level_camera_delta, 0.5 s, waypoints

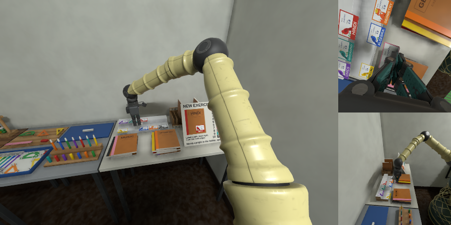R -223 458 702, 3 100 6, 24 5 -97, 0. Base. Head -29 28. Camera 608, 0 47 88, 100 0 0

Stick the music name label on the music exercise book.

R466534395523502510499 B500500499 E502501
